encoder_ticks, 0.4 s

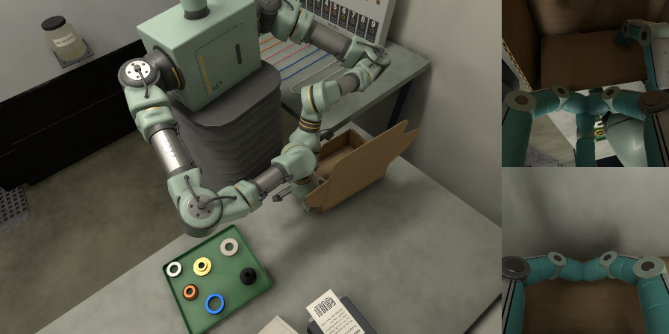R joints 72 22 -96 107 -138 87 109, 428 -14 21, 5 16 -99, -70 71 8, 9, tips 0 -9 131, 5 0 131, -20 13 134. L joints 63 30 -78 129 -146 94 80, 369 3 97, 9 -41 -91, 97 23 -1, 0, tips 0 6 132, 5 -3 133, -5 -3 132. Torso joints 366. Base. Camera 719 -405 869, -49 34 -80, 68 72 -12
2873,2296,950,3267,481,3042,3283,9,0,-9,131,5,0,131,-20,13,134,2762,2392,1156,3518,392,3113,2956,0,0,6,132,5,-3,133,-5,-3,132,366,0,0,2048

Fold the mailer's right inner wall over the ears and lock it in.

2871,2297,951,3267,480,3039,3283,0,0,4,122,-15,-9,114,-5,1,122,2754,2392,1152,3513,386,3106,2954,24,0,-13,113,-20,12,103,21,12,103,366,0,0,2048
